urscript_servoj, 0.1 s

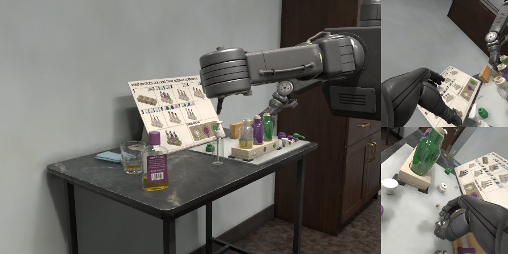R joints 85 60 -111 92 116 -34 -48, 519 -254 33, 0 0 -100, 49 87 0, 26, tips 13 20 105, 20 58 105, 6 59 105, -8 34 55, -18 33 50. L joints 77 76 -91 134 6 -17 75, 476 135 220, 47 -43 -77, -57 51 -64, 80, tips 13 7 104, 18 -86 105, 3 -85 106, -11 -86 103, -24 -86 87. Torso joints 655. Base. Camera -310 1153 397, 65 -73 -20, -75 -66 -1
servoj([1.4788, 1.0498, -1.9405, 1.6019, 2.0210, -0.5935, -0.8318]) # right
rq_move(174) # right
set_thumb([0.013, 0.020, 0.105]) # right
set_index([0.020, 0.058, 0.105]) # right
set_middle([0.006, 0.059, 0.105]) # right
set_ring([-0.008, 0.034, 0.055]) # right
set_little([-0.018, 0.033, 0.050]) # right
servoj([1.3412, 1.3269, -1.5967, 2.3375, 0.1089, -0.3022, 1.3040]) # left
rq_move(2) # left
set_thumb([0.013, 0.007, 0.104]) # left
set_index([0.018, -0.086, 0.105]) # left
set_middle([0.003, -0.085, 0.106]) # left
set_ring([-0.011, -0.086, 0.103]) # left
set_little([-0.024, -0.086, 0.087]) # left
set_torso([0.655])
set_base([0.000, 0.000, 0.0000])

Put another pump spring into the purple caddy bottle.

servoj([1.4798, 1.0499, -1.9416, 1.6027, 2.0203, -0.5934, -0.8304]) # right
rq_move(186) # right
set_thumb([0.013, 0.024, 0.104]) # right
set_index([0.020, 0.056, 0.105]) # right
set_middle([0.006, 0.057, 0.105]) # right
servoj([1.3376, 1.3271, -1.5938, 2.3375, 0.1041, -0.3013, 1.3079]) # left
set_thumb([0.013, 0.007, 0.105]) # left
set_middle([0.004, -0.086, 0.106]) # left
set_ring([-0.011, -0.086, 0.102]) # left
set_little([-0.023, -0.086, 0.087]) # left
set_base([0.000, 0.000, -0.0001])
